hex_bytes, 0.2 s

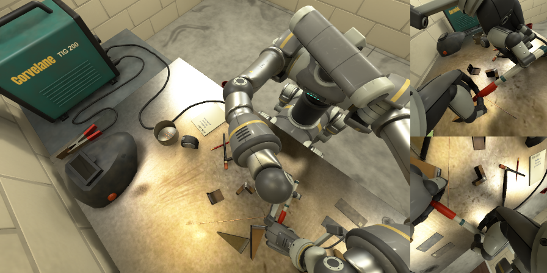R 207 577 74, 80 55 -23, -34 74 58, 1, tips 14 29 89, 16 46 91, 6 38 53, -9 35 47, -18 35 43. L 156 612 -8, 21 95 22, 91 -11 -41, 1, tips 15 -29 90, 16 -47 91, 5 -38 53, -9 -36 47, -18 -35 42. Camera 745, -8 90 42, 100 9 0

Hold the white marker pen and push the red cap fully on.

800800801800800800FFF81180B8148047FF7F4800800800800800800800800800844808801800800800FE2800800800800800800800800800800800800800800800
